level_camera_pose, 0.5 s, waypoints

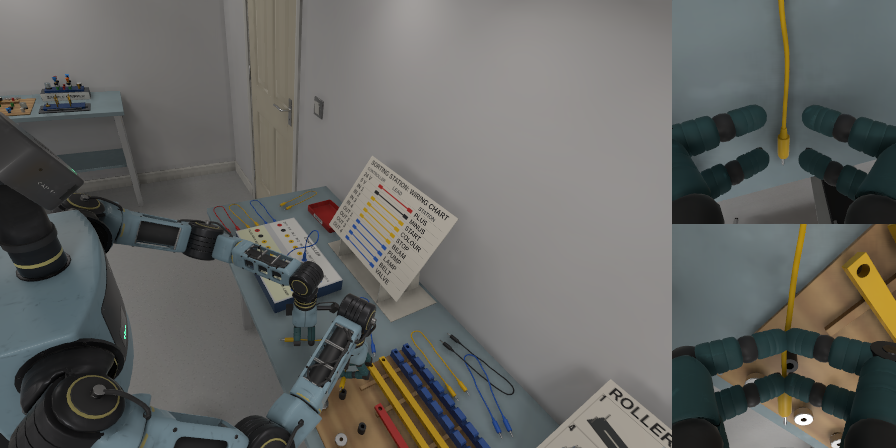R 98 805 500, 0 100 0, 97 0 -25, 0, tips 19 -4 109, 19 7 110, -19 6 108, -19 -6 108. L -16 834 623, 0 100 0, 9 0 -100, 22, tips 19 19 109, 19 -19 109, -19 -19 109, -19 19 109. Base. Camera 862, 5 58 81, 100 -9 0
R525701375500600500597500475000t500500500i500500500m500500500r500500500 L496709406500600500509500400022t500500500i500500500m500500500r500500500 B500500500

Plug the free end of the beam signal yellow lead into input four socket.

Rt500508494i500488490m500491492r500509492 L496718406500600500509500400016t500495500i500505500m500505500r500495500
